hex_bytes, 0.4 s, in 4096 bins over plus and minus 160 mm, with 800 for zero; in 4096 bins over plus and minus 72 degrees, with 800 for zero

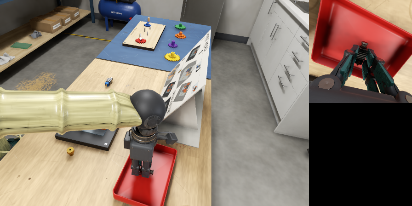R 7 532 327, 0 100 0, -16 0 -99, 21. Camera 573, 5 65 76, 100 -8 0

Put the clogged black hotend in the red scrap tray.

802805821800800800E55
